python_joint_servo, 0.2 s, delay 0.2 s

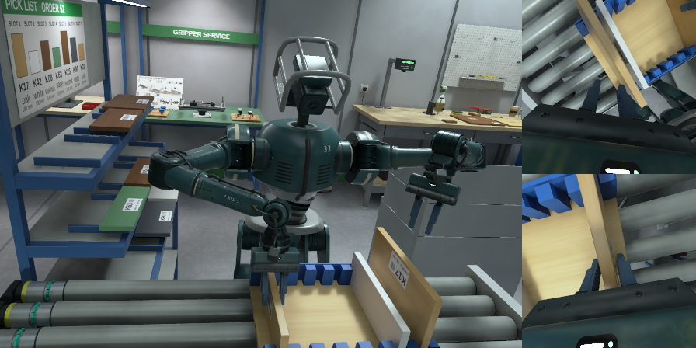R joints 98 37 -102 106 77 -75 71, 498 -133 983, 30 0 -95, 1 -100 0, 30. L joints 114 59 -89 109 107 -89 7, 444 226 1158, 21 -21 -96, -70 -71 0, 30. Torso joints 420. Base. Camera 1193 -291 1580, -92 13 -37, 11 99 8
right.servo_j([1.711, 0.652, -1.788, 1.856, 1.350, -1.304, 1.239])
right.gripper.move(0.030)
left.servo_j([1.989, 1.031, -1.555, 1.896, 1.865, -1.555, 0.128])
left.gripper.move(0.030)
torso.move(0.420)
base.move(0.000, 0.000, 0.000)

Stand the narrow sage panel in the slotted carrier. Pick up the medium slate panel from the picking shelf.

right.servo_j([1.798, 0.665, -1.731, 1.870, 1.423, -1.404, 1.169])
